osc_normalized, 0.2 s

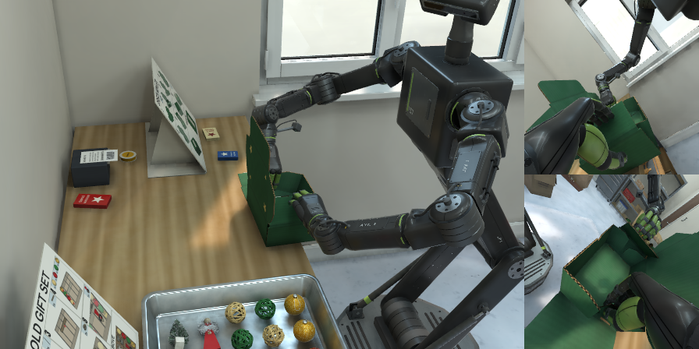R 478 -137 845, 13 0 -99, -6 100 -1, 0, tips 16 39 123, 22 52 125, 3 49 124, -12 47 120, -27 50 108. L 422 102 898, 3 -64 -77, -6 77 -64, 63, tips 15 -8 125, 21 -86 126, 4 -85 125, -13 -86 122, -27 -88 109. Base. Camera 806 1357 1791, -17 -85 -51, -98 19 2

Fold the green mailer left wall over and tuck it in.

[0.000, 0.000, 0.000, 0.000, 0.000, 0.000, 1.00, 0.000, 0.000, 0.000, 0.000, 0.000, 0.000, 0.000, 0.000, 0.000, 0.000, 0.000, 0.000, 0.000, 0.000, 0.000, -0.061, -0.014, 0.003, -0.038, 0.044, 0.070, -0.32, 0.000, 0.000, 0.000, 0.000, 0.000, 0.000, 0.000, -0.005, 0.007, 0.000, 0.000, 0.000, 0.000, 0.000, 0.000, 0.000, 0.000, 0.000]
